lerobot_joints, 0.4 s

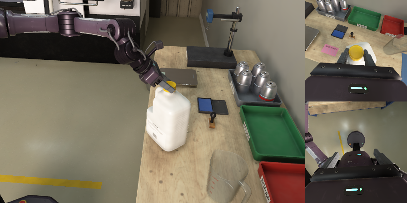R joints 169 17 -124 80 49 115 -78, 307 -26 661, 0 0 -100, 0 -100 0, 110. L joints 81 30 -70 72 -67 -48 129, 737 195 268, 69 19 -69, 26 -97 -1, 46. Torso joints 857. Camera 714 -591 795, -4 79 -61, 100 7 3
{"right_j1.pos": 168.5, "right_j2.pos": 16.5, "right_j3.pos": -123.6, "right_j4.pos": 80.3, "right_j5.pos": 49.1, "right_j6.pos": 115.2, "right_j7.pos": -77.8, "right_grip.pos": 100, "left_j1.pos": 81.0, "left_j2.pos": 29.6, "left_j3.pos": -70.4, "left_j4.pos": 72.0, "left_j5.pos": -67.0, "left_j6.pos": -48.0, "left_j7.pos": 128.5, "left_grip.pos": 42, "t1.pos": 856.6}

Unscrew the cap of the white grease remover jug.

{"right_j1.pos": 168.4, "right_j2.pos": 16.5, "right_j3.pos": -123.3, "right_j4.pos": 80.0, "right_j5.pos": 48.6, "right_j6.pos": 115.4, "right_j7.pos": -78.1, "right_grip.pos": 100, "left_j1.pos": 83.5, "left_j2.pos": 17.6, "left_j3.pos": -70.0, "left_j4.pos": 56.9, "left_j5.pos": -78.5, "left_j6.pos": -57.1, "left_j7.pos": 148.4, "left_grip.pos": 33, "t1.pos": 854.8}
